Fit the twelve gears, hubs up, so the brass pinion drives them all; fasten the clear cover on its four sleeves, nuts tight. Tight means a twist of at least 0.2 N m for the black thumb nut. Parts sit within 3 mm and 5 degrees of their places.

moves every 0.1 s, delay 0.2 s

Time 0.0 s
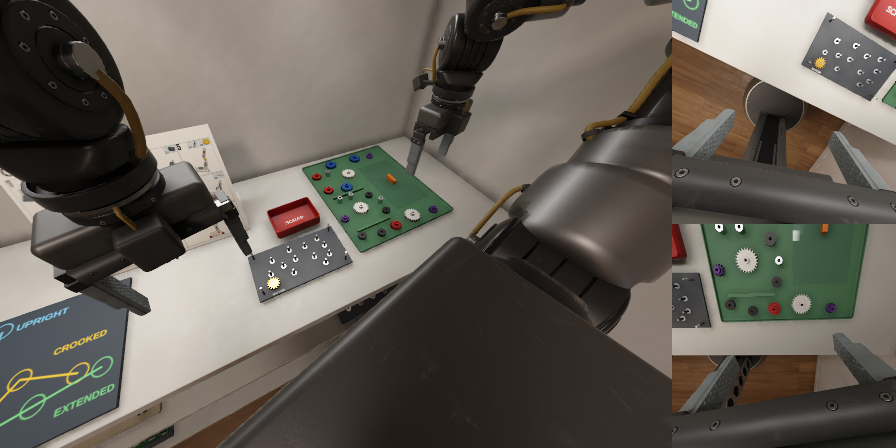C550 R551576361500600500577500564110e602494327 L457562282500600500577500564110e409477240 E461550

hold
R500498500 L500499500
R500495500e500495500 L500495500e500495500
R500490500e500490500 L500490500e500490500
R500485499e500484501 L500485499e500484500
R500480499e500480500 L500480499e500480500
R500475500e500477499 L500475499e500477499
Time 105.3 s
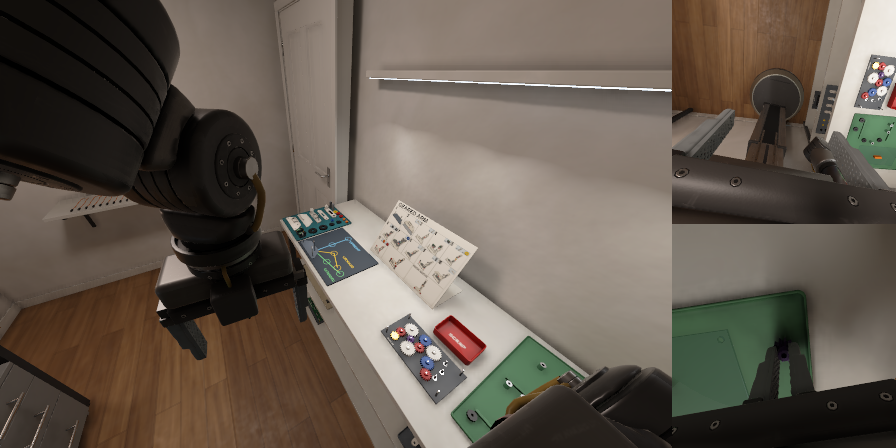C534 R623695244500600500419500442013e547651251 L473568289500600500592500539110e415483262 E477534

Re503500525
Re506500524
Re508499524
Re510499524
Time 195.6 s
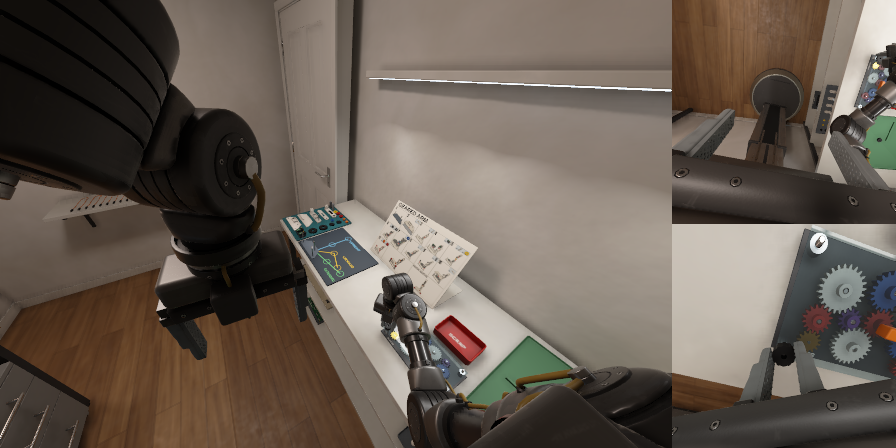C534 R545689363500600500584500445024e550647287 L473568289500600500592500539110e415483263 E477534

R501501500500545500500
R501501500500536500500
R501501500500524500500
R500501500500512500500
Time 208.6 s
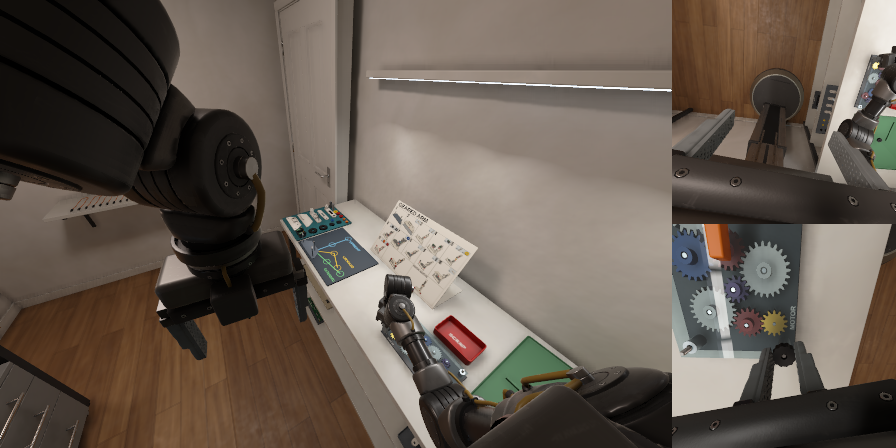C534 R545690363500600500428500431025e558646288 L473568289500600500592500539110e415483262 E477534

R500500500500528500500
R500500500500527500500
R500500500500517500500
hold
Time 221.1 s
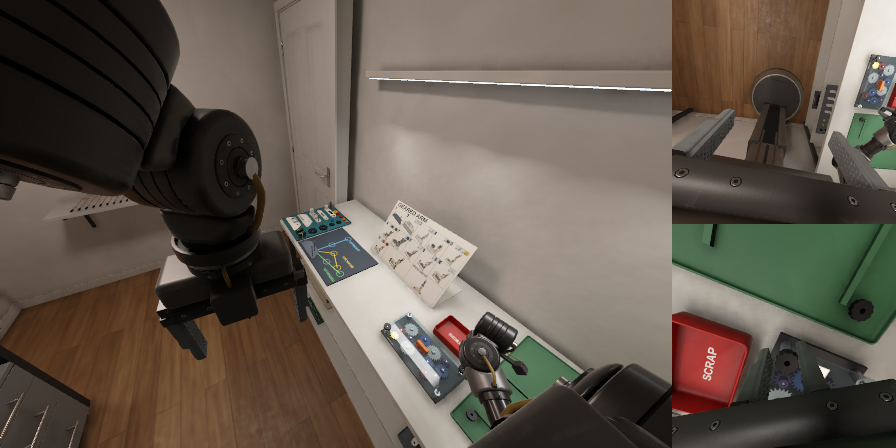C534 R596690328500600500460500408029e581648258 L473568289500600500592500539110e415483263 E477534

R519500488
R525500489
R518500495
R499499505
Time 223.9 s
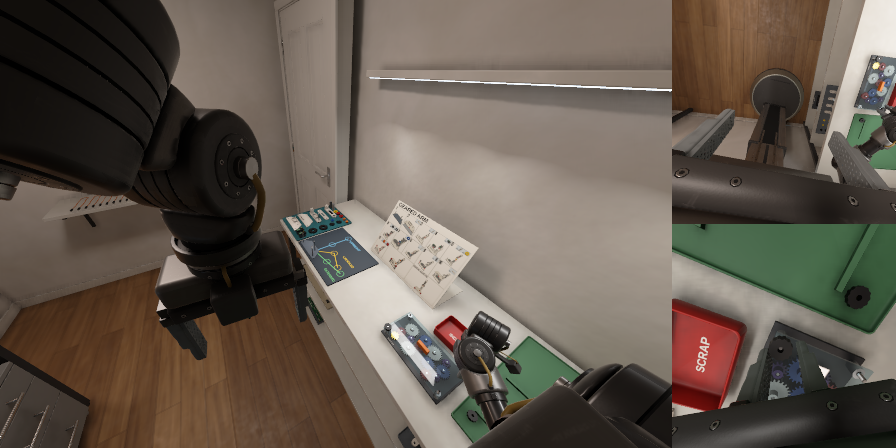C534 R596689327500600500460500408029e581648256 L473568289500600500592500539110e415483262 E477534

R481500512
R475500510
R483500503
R501500494
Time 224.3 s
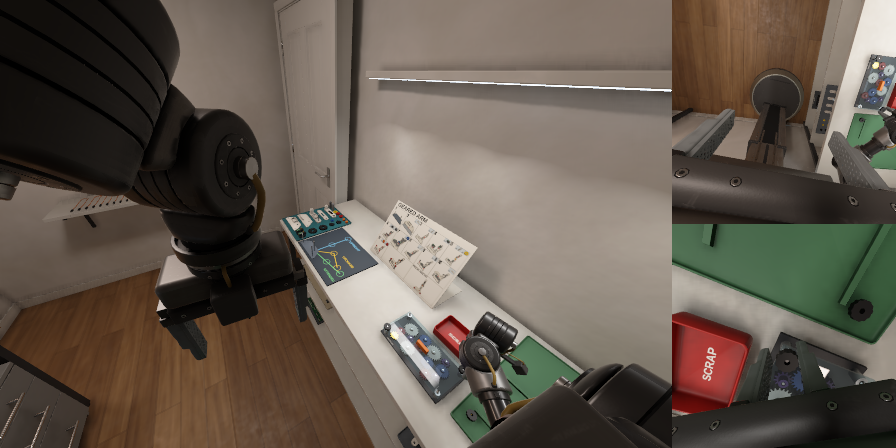C534 R596690328500600500460500408029e581648258 L473568289500600500592500539110e415483263 E477534

R519500488
R525500489e505499496
R517500496
R499500505
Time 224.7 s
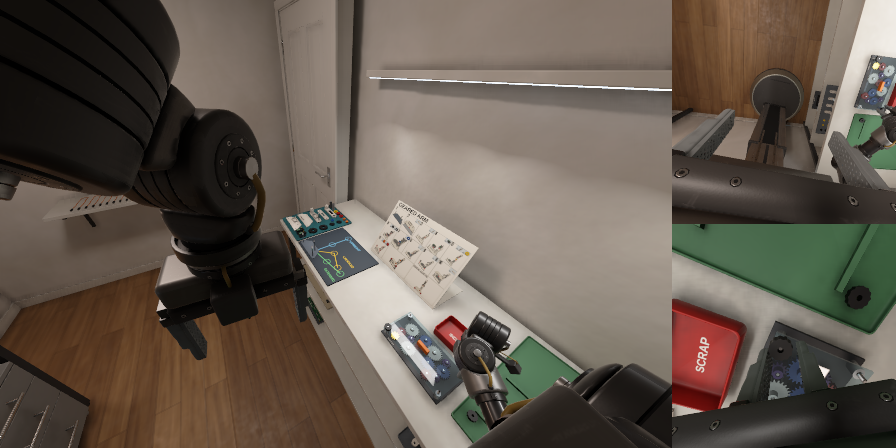C534 R594689328500600500460500408029e581648256 L473568289500600500592500539110e415483262 E477534

R481499512
R476500510
R483500504
R496500497
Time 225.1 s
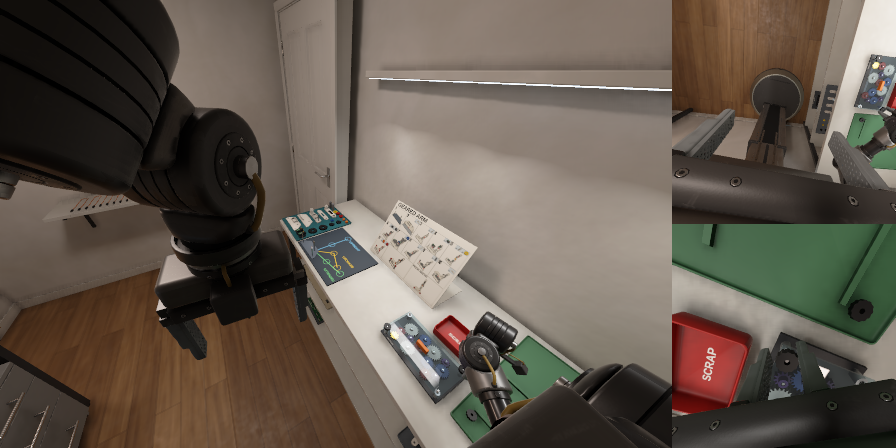C534 R596689328500600500460500408029e582648258 L473568289500600500592500539110e415483263 E477534

R509500494
R513500495
R508500497
hold
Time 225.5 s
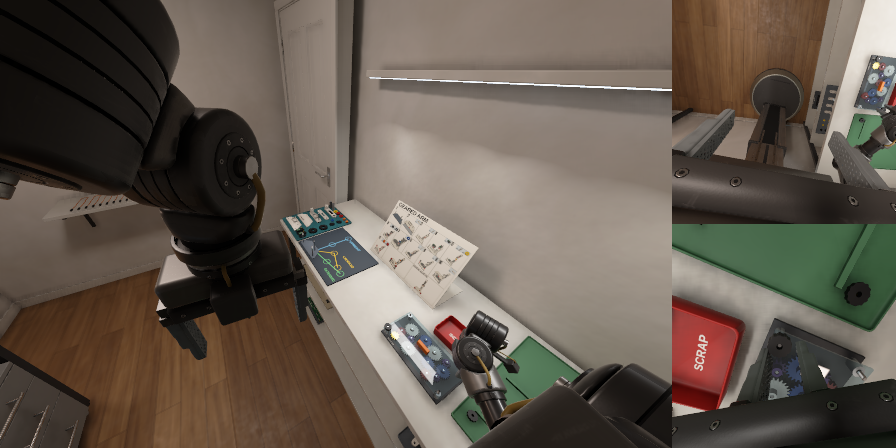C534 R594689328500600500460500408029e582648257 L473568289500600500592500539110e415483262 E477534

hold
hold
hold
R507500496
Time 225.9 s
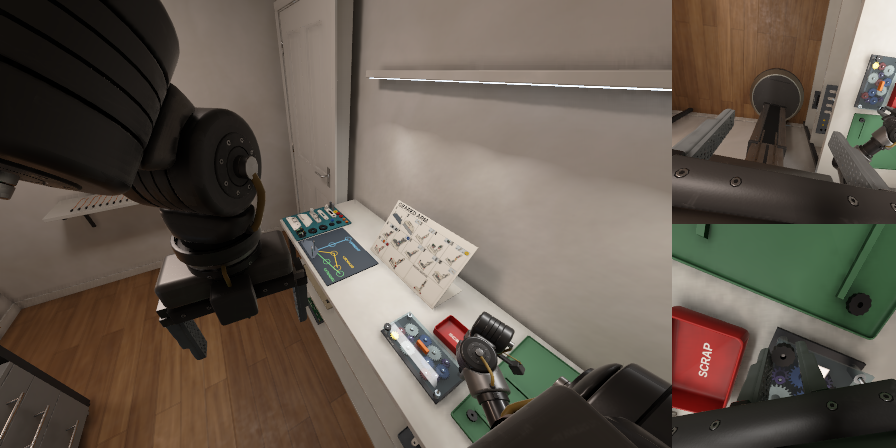C534 R596690327500600500460500409028e582648257 L473568289500600500592500539110e415483262 E477534

R512500492
R511500496
R504499503
R489499510
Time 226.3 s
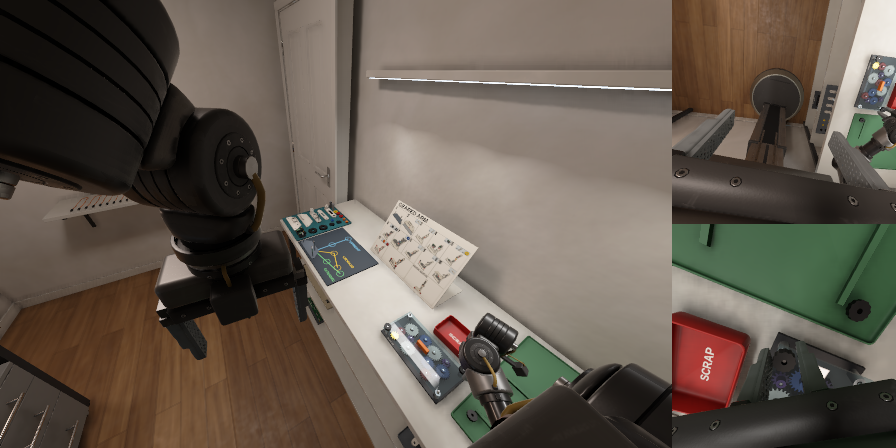C534 R598690326500600500460500408029e582648256 L473568289500600500592500539110e415483262 E477534

R476500512
R478500508
R490500500
R510500491
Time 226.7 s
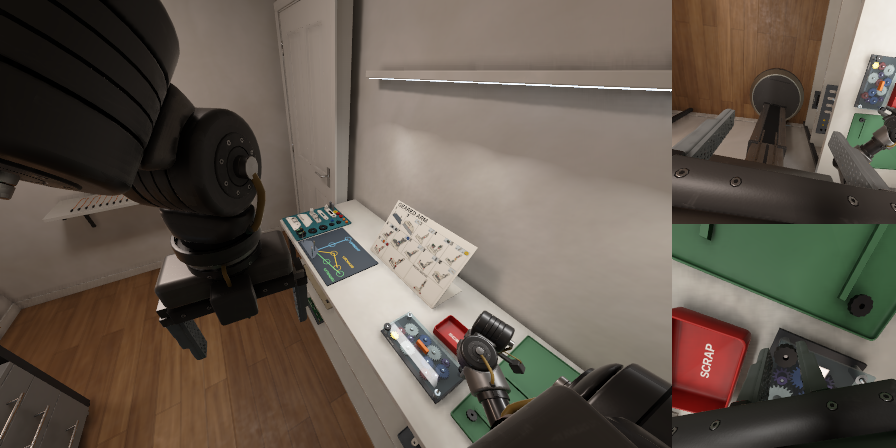C534 R595689329500600500460500408029e582648259 L473568289500600500592500539110e415483263 E477534

R524500487
R522500492
R509500501
R490499510
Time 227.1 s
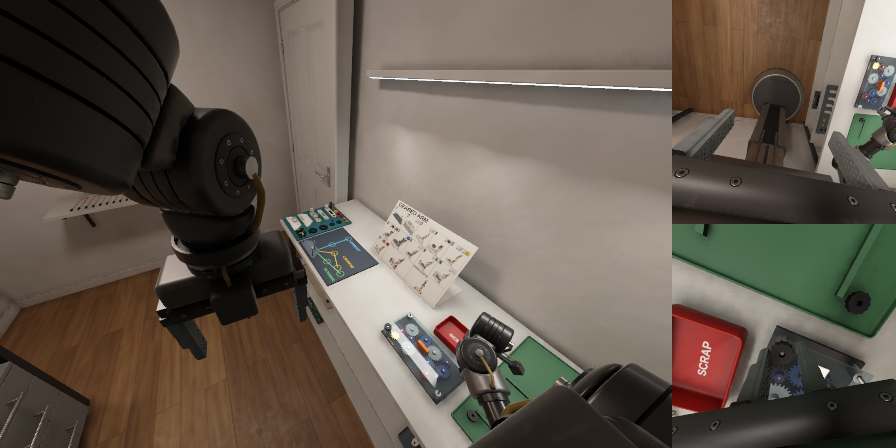C534 R597689326500600500460500408029e582648256 L473568289500600500592500539110e415483262 E477534

R476500513
R477500508
R490499500
R510500491
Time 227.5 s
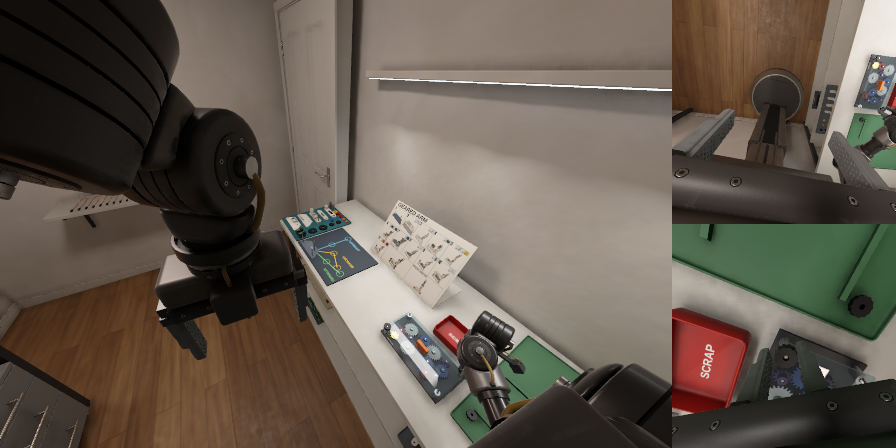C534 R597690328500600500460500408029e582648259 L473568289500600500592500539110e415483263 E477534

R524500487
R521500492
R509500501
R490500510
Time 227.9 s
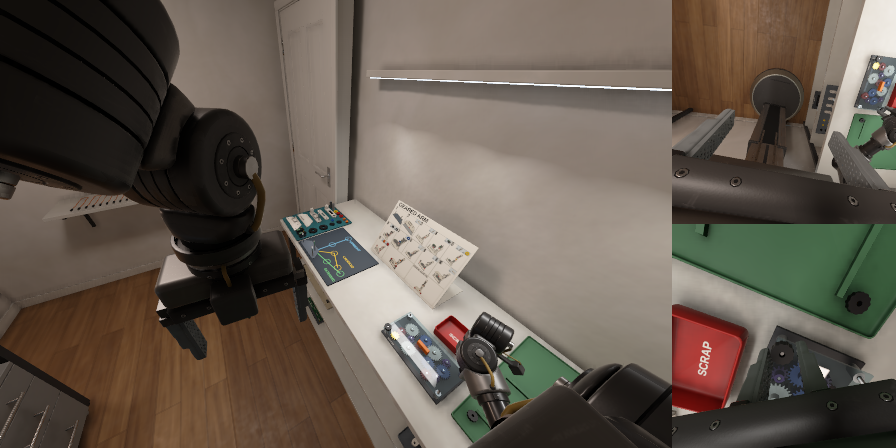C534 R596689327500600500460500408029e582648256 L473568289500600500592500539110e416483262 E477534

R476500513
R478500508
R490500500
R509500490
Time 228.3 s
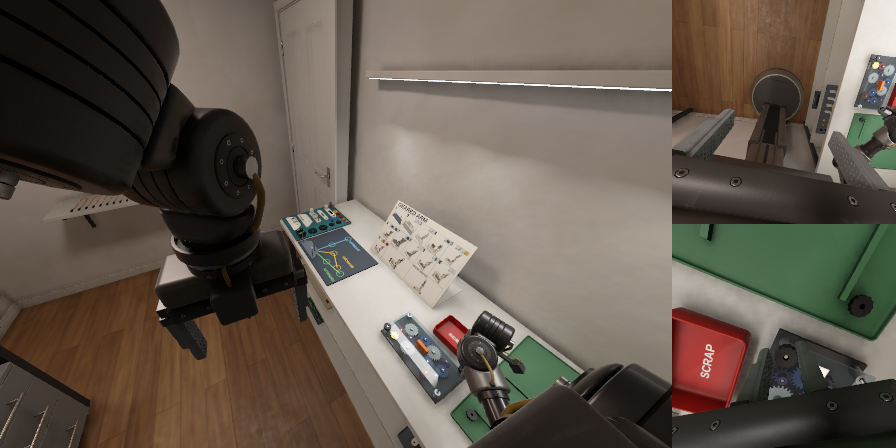C534 R597690328500600500460500408029e582648259 L473568289500600500592500539110e415483263 E477534

R523499487
R522500492
R510500500
R496499505
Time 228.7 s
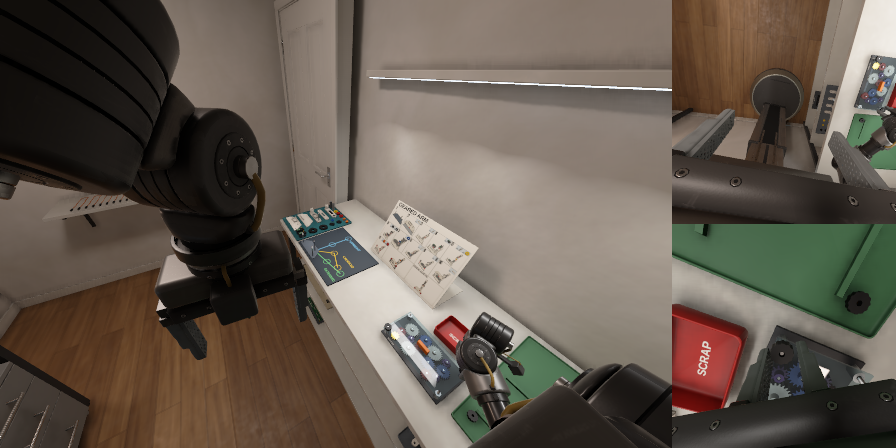C534 R597689326500600500460500408029e582648256 L473568289500600500592500539110e415483262 E477534

R487499505
R488500504
hold
hold
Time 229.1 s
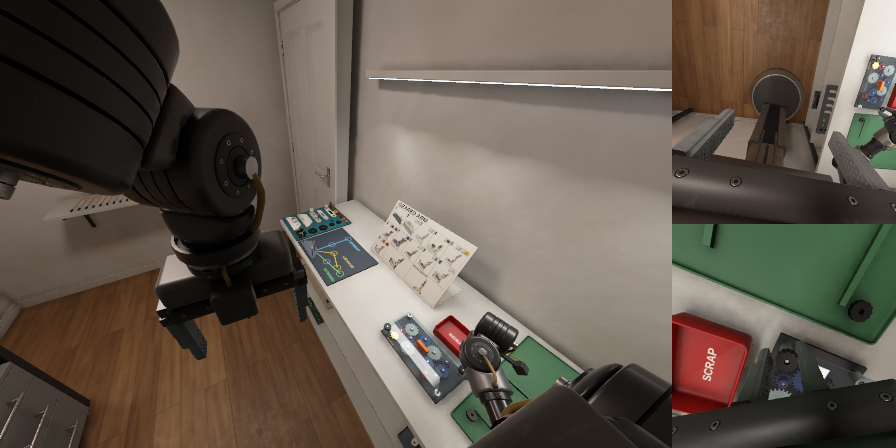C534 R598689327500600500460500409028e582648258 L473568289500600500592500539110e415483263 E477534

hold
R500500499500491500503
R500500499500482500500
R500500499500471500500
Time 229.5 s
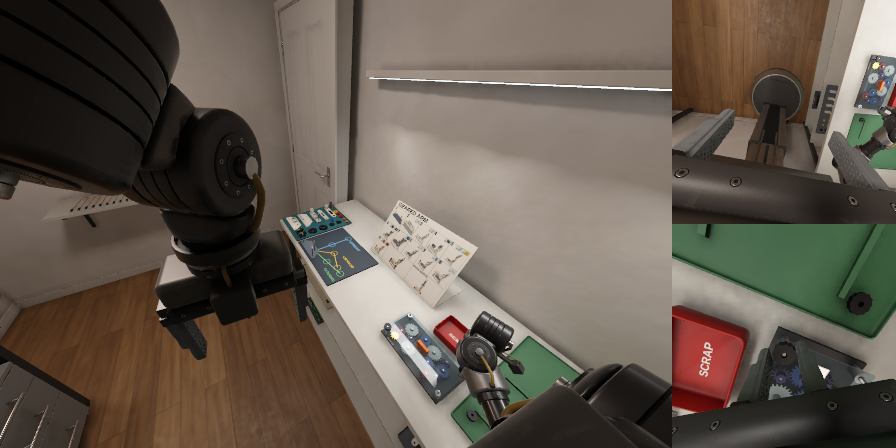C534 R596689328500600500460500408028e582648258 L473568289500600500592500539110e415483262 E477534

R500500500500464500500
R500501500500466500500
R500500500500477500482
R500500500500496500500
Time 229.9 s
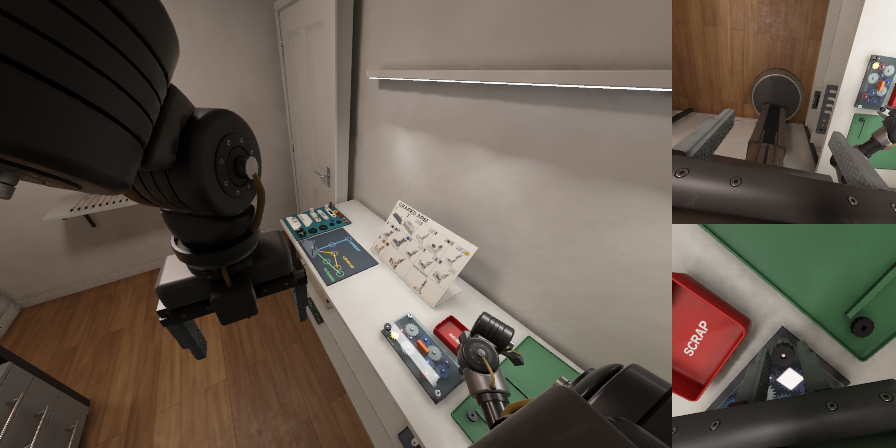C534 R596689327500600500488500401031e579649257 L473568289500600500592500539110e415483262 E477534

R500500500500515500500
R500500500500534500500
R500500500500545500500e515496501
R500500500500550500500
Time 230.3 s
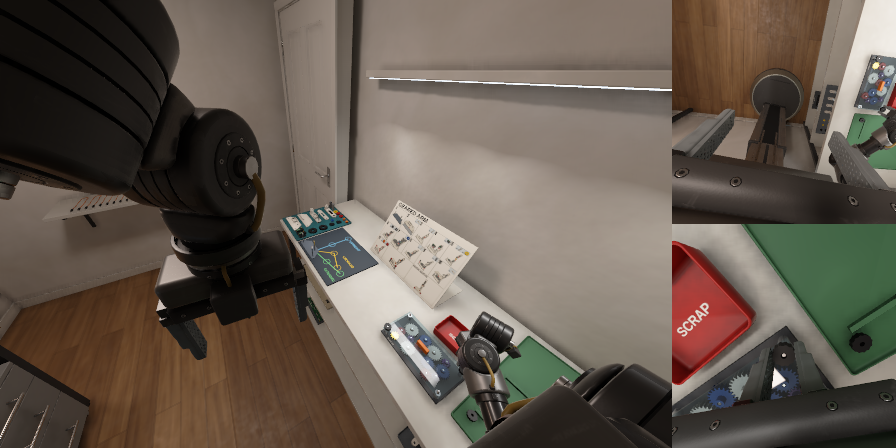C534 R596690327500600500510500401025e578649257 L473568289500600500592500539110e415483262 E477534

R500500499500552500500
R500500499499551500500
R500500499499552500500
R500500499500552500500
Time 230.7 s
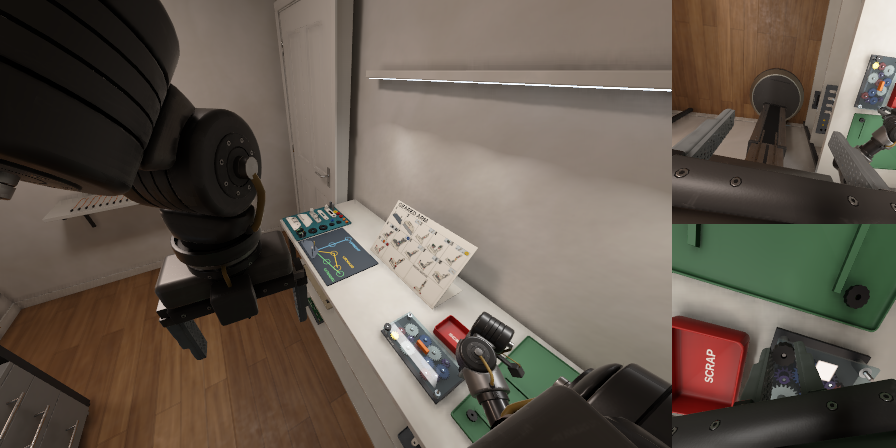C534 R596690328500600501443500418025e583648258 L473568289500600500592500539110e415483262 E477534

R500500499500550500500
R500500499500542500500
R500500500500532500500
R500500500500518500500
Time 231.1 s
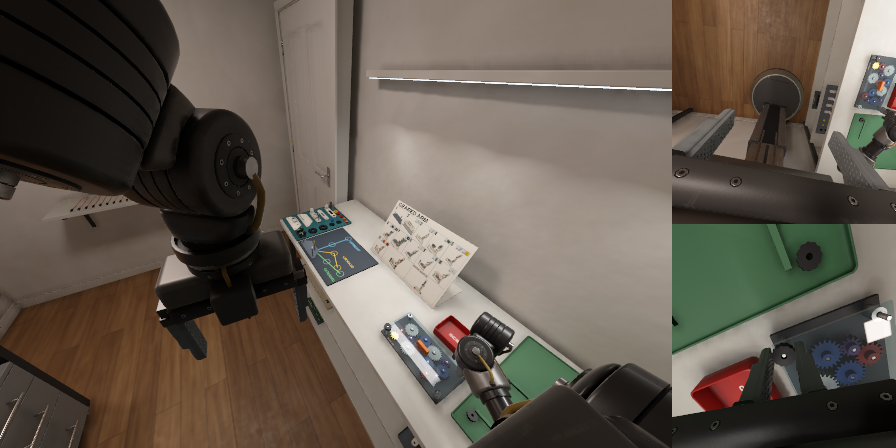C534 R596690327500600500403500474025e588646258 L473568289500600500592500539110e415483262 E477534

hold
R500500500
R500500500500501500500
hold
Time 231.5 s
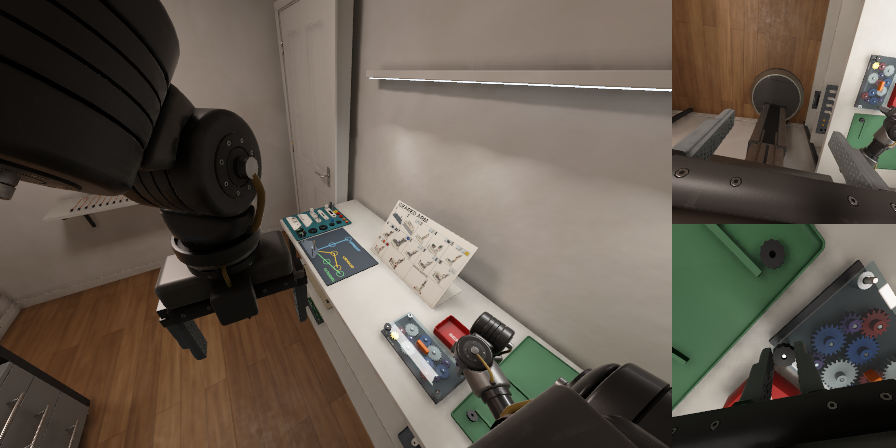C534 R596690327500600500400500502025e590645259 L473568289500600500592500539110e415483262 E477534

R500500500500506500500
R500500500500516500500
R500500500500525500500
R500500500500528500500e500500500
R500500500500523500500
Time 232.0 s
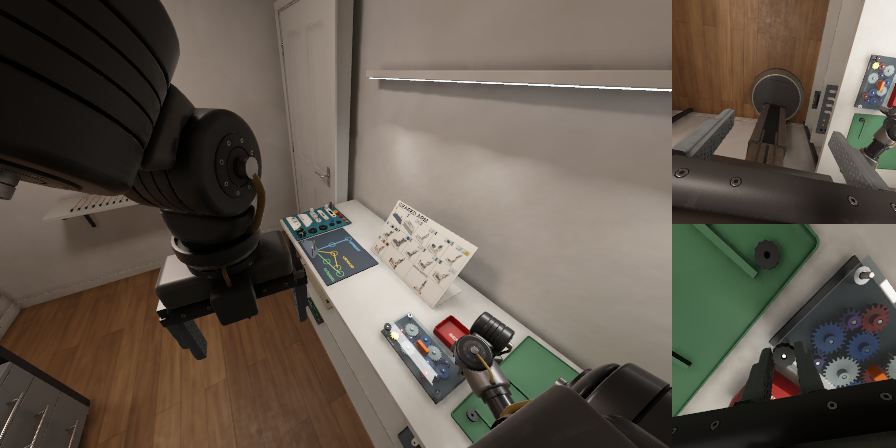C534 R596690327500600500400500508025e591645259 L473568289500600500592500539110e415483262 E477534

hold
hold
hold
R500500500500501500510
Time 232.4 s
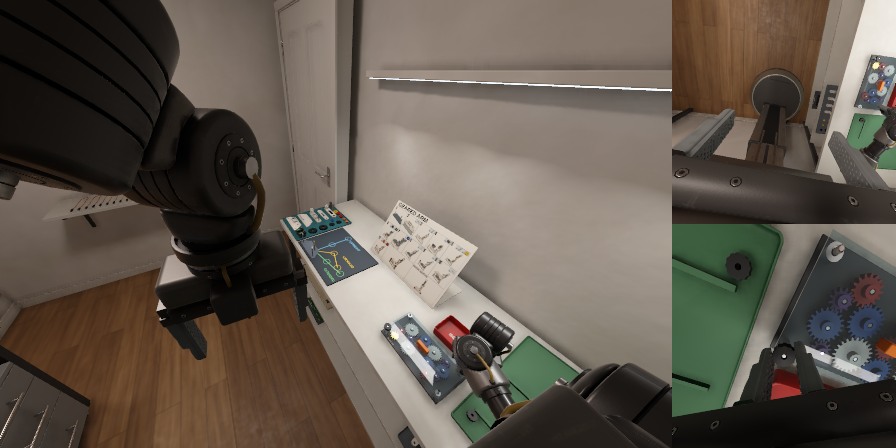C534 R596690327500600500408500539025e591645259 L473568289500600500592500539110e415483262 E477534

R500500500500501500509
hold
hold
R500498500500497500500
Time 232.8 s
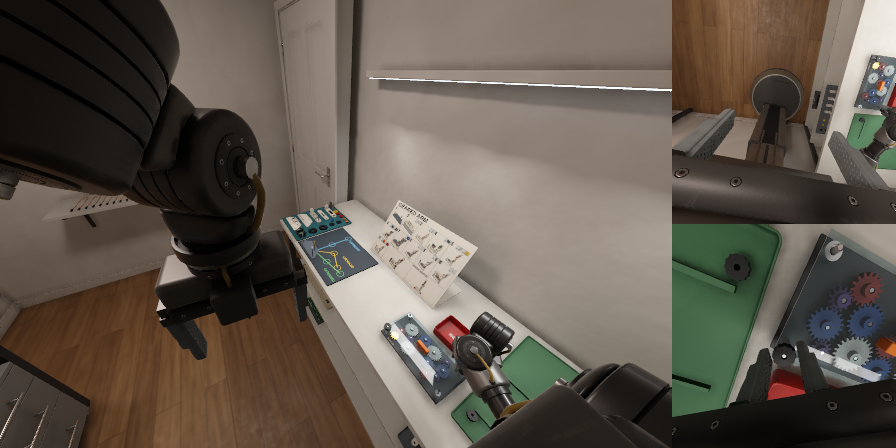C534 R596690327500600500408500540033e591645259 L473568289500600500592500539110e415483262 E477534

R500495500500491500500
R500490500500486500500
R500486500500484500500e494502495
R503486497500483500500e484506491
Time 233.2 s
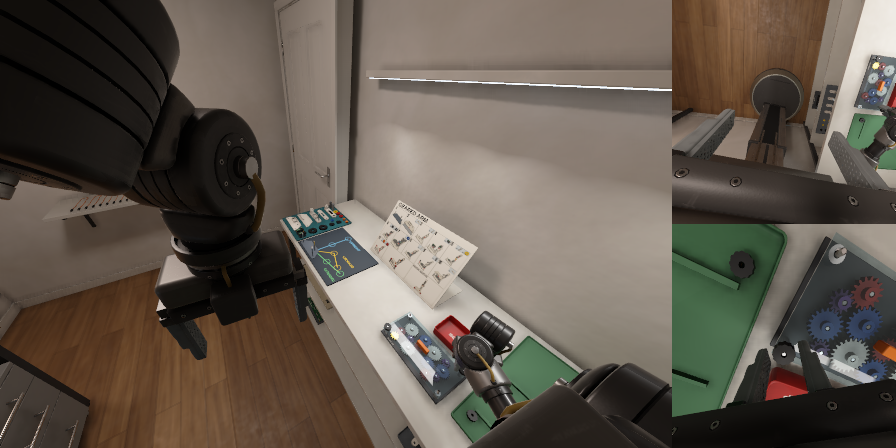C534 R596689327500600500406500535034e591645259 L473568289500600500592500539110e415483262 E477534

R507491493500482500500e483507490
R515496488500484500500e490504489
R523499482500489500500
R532501475500492500500
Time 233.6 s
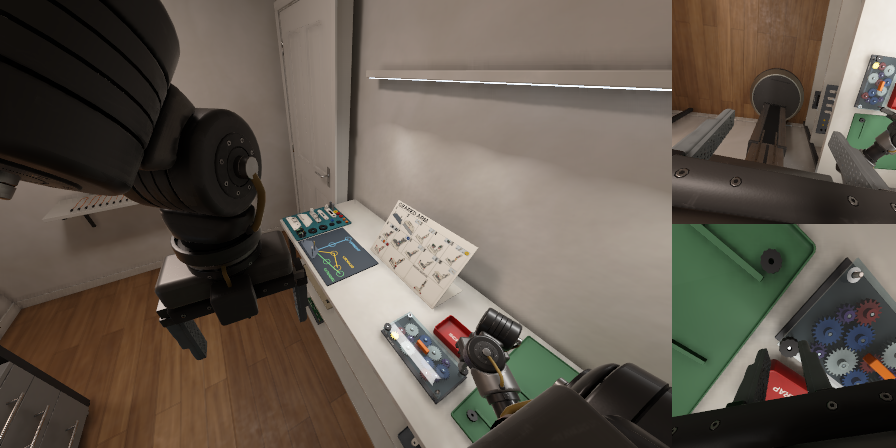C534 R598684326500600500400500509034e588646257 L473568289500600500592500539110e415483262 E477534

R539501469500493500500
R544500466500492500500
R547500464500492500500
R546500465500492499500
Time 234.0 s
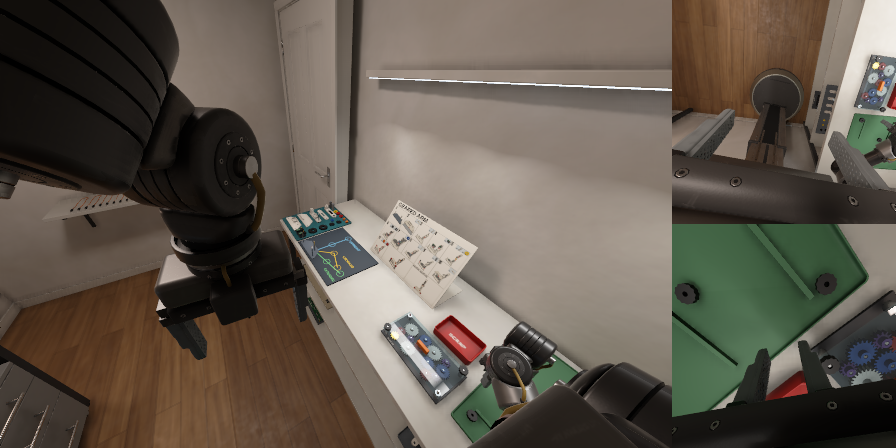C534 R609684317500600500400500498034e586647250 L473568289500600500592500539110e415483262 E477534

R541502467500492499500
R535506472500493499500
R529512478499495499500
R520514485499497499500
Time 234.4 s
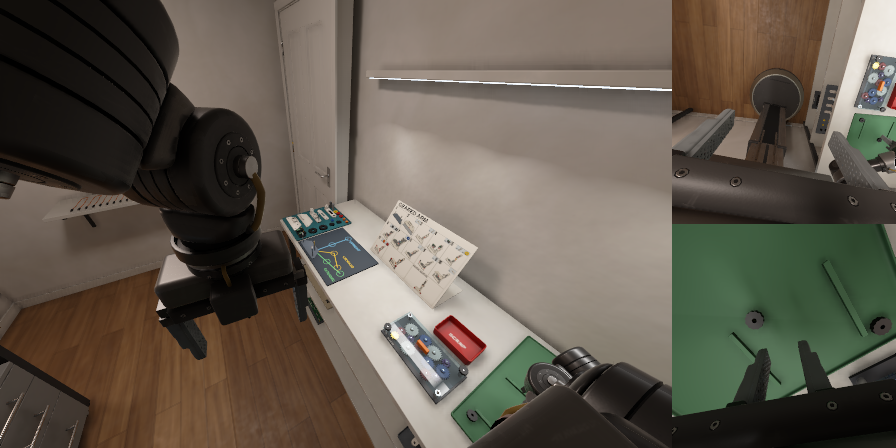C534 R629684301499600501401500485034e585646247 L473568289500600500592500539110e415483262 E477534

R511513492499498500500
R504508496500499500500
hold
R500501500
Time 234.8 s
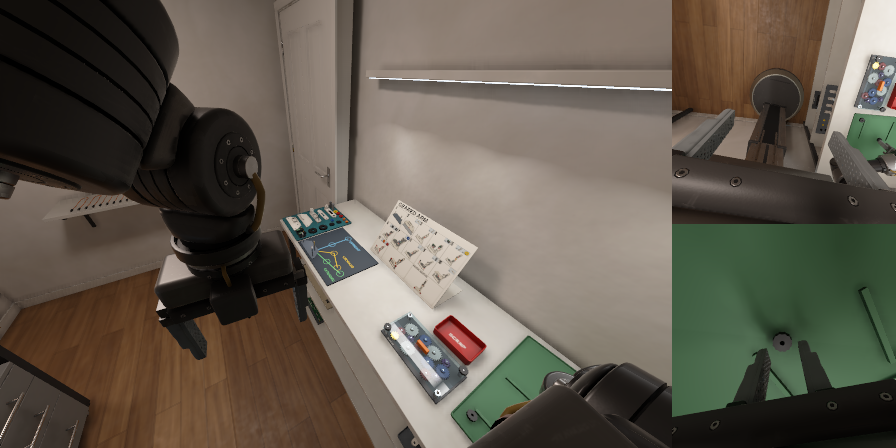C534 R637689296499600500402499481034e583647249 L473568289500600500592500539110e415483262 E477534

hold
hold
R500501501500496500500
R501503501500491500500
R500508501500484500500
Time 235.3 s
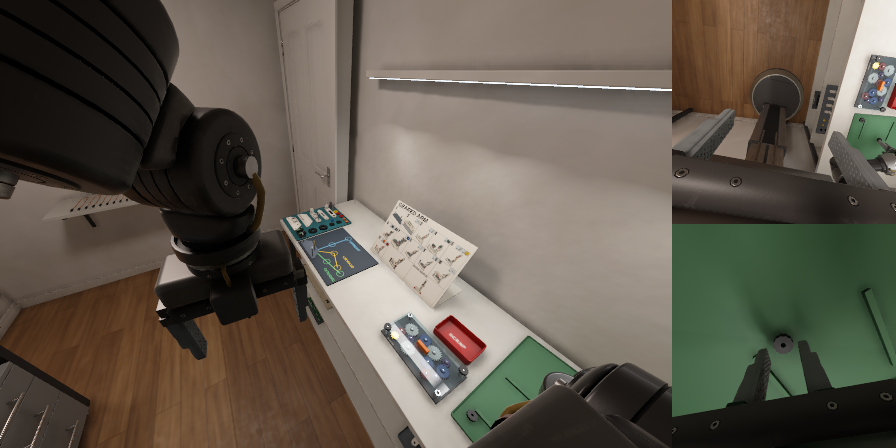C534 R637690296500600500402500481034e583648249 L473568289500600500592500539110e415483262 E477534

R500512501500480499500
R500513501500484500500
R500513500500490500500
R500510500
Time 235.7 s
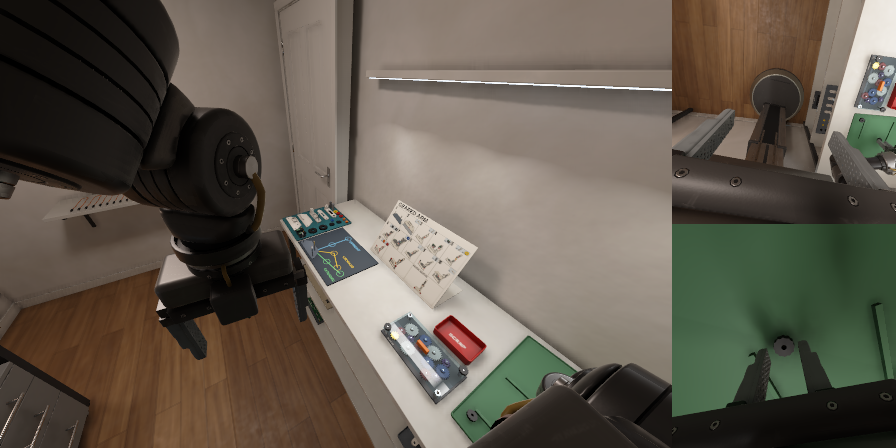C534 R637693296500600500408500462034e580649252 L473568289500600500592500539110e415483262 E477534

R499507499500498500466
hold
R500501500
hold
